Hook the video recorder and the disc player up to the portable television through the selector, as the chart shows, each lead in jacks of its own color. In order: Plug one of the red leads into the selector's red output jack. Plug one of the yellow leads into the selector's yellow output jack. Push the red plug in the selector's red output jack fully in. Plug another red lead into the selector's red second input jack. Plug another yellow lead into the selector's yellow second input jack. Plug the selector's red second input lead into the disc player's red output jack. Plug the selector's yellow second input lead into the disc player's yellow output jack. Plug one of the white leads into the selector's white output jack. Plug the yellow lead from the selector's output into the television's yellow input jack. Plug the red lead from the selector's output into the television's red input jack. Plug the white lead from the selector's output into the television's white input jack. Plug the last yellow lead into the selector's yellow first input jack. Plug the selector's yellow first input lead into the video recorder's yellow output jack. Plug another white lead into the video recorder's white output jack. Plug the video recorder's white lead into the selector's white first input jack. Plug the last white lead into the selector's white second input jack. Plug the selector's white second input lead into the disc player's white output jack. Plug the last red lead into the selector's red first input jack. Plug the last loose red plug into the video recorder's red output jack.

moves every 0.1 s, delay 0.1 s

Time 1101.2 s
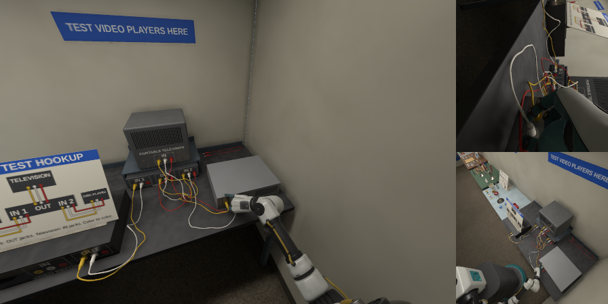C533 R510661372485570569401494485003t513537624i523568627m505540564r490538559l462596607e564634269 E479532

R499498499
R498496499t500501500
R498495499
R498493498500499499500
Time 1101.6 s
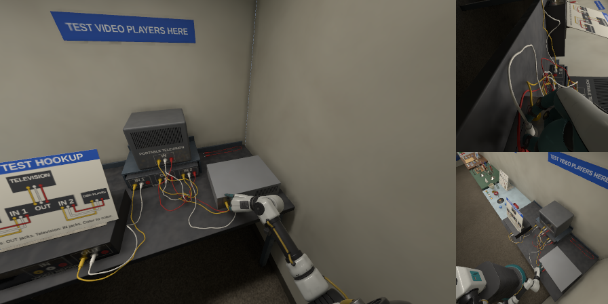C533 R510661372485571569401494485001t513538624i523568627m505540564r490538559l465596607e564634269 E479532

R498492498l503500500
R499492497
R499493497t501499500i499501499
R500493497i498501499
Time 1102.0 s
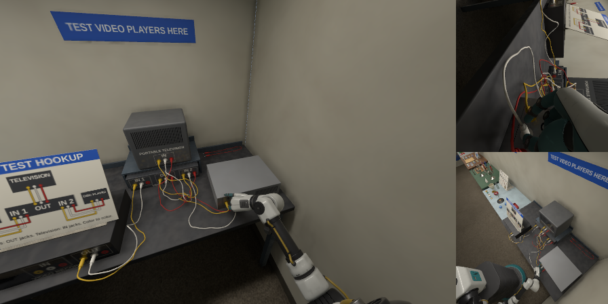C533 R510658371485571569401495484001t513538624i523568627m505540564r490538559l468596607e564634269 E479532

R499493497
R500493496
R500493496
R500493497
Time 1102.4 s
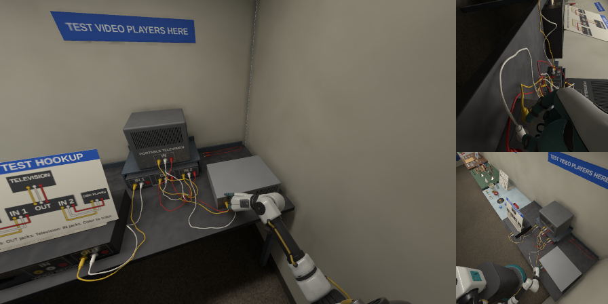C533 R510656370485571569401495484003t514538624i521569626m505540564r490538559l468596607e565634269 E479532

R499493497i500501500
R499494496
R500493496
R500493497
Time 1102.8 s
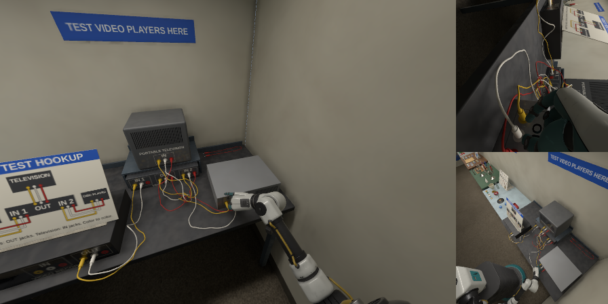C533 R510654369485571569401495484003t514538624i521570626m505540564r490538559l468596607e566634268 E479532

R500493497
R500494497
R500493497
R500492497
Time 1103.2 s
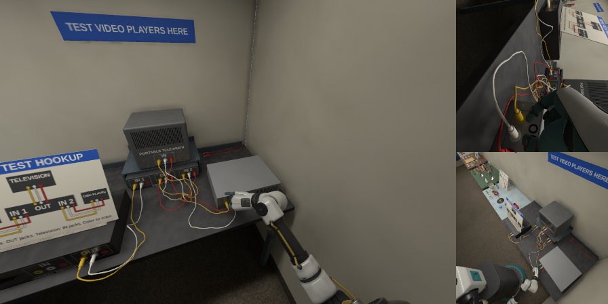C533 R510652368485571569401495484003t514538624i521570626m505540564r490538559l468596607e568633268 E479532

R500492498
R500493498
R499493498
R499493498
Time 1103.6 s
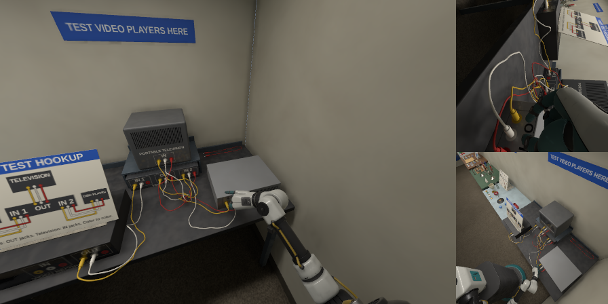C533 R511649367485571569401495484003t514538624i521570626m505540564r490538559l468596607e569632268 E479532

R500493498
R500493498
R500495498
hold
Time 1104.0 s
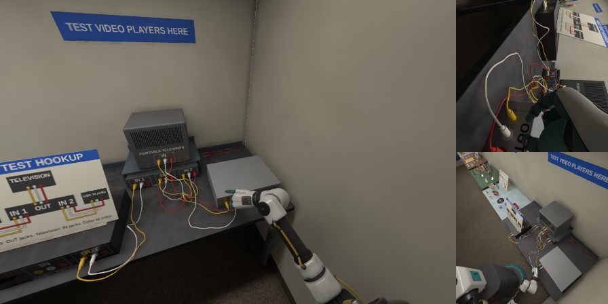C533 R511647367485571569401495484003t514538624i521570626m505540564r490538559l468596607e570632269 E479532

hold
R499498500
hold
R499496502500501501500t501491501i494498500m501503510r500502507l505474503
R501492506498505502500l511448488
R502486512497509503500i495497499l511448461
